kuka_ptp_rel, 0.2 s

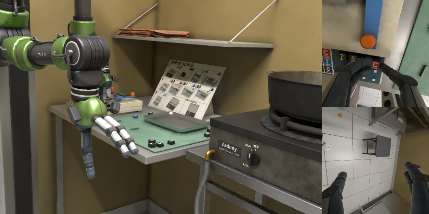R joints 35 -22 118 0 -100 0, 335 -398 148, 48 -34 -81, 66 -47 59, 126, tips 0 -75 146, 12 74 147, -12 74 147. L joints 96 -4 89 25 -111 46, 82 538 65, -6 6 -100, 75 -66 -9, 15, tips 0 16 145, 12 -16 146, -12 -16 147. Torso joints 843. Base. Camera 498 -1076 423, -8 97 -21, 99 9 5

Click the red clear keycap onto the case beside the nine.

L: GRIP(0.6)
